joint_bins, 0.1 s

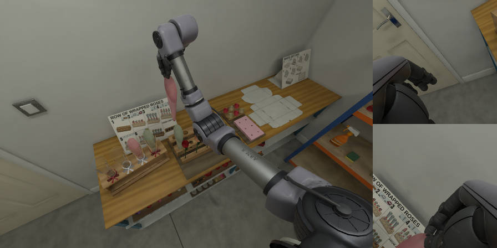R joints 64 18 80 11 -108 2, 647 -413 579, -2 1 -100, 99 -14 -2, 0, tips 15 41 124, 21 53 125, 5 51 125, -12 42 56, -28 40 51. L joints 0 22 116 18 -78 10, 476 359 253, 0 0 -100, -100 0 0, 96, tips 15 12 123, 26 -105 124, 5 -106 125, -16 -106 122, -40 -102 103. Torso joints 597. Base. Head -48 52. Camera 210 -56 944, 41 -46 -79, -74 -67 0

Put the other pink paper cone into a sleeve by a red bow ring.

132 120 124 121 128 128 0 128 128 128 128 128 128 128 128 128 128 128 128 128 128 128 128 128 128 128 128 128 255 128 128 128 128 128 128 128 128 128 128 128 128 128 128 128 128 128 128 128 128 128
